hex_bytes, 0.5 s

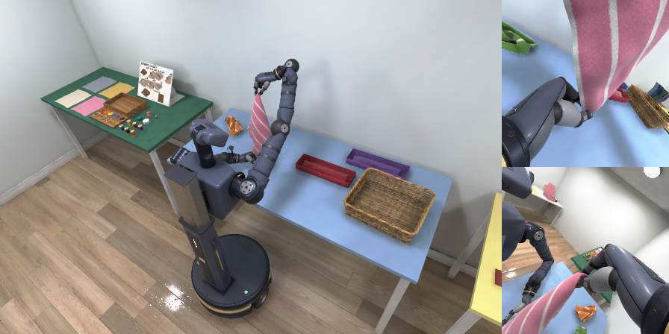R -49 818 1417, -42 91 4, -90 -42 10, 0, tips 14 38 126, 16 53 126, 6 45 63, -11 43 56, -22 42 51. L -66 1248 1351, 78 27 -56, -58 1 -81, 0, tips 15 -40 125, 16 -53 126, 7 -45 63, -10 -43 56, -22 -42 51. Base. Camera 1336, -7 69 72, 99 10 0

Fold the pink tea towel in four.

800800800800800800FFF8008008008008008008008008008008008008008008007FB806806800800800FFF800800800800800800800800800800800800800800800800800800
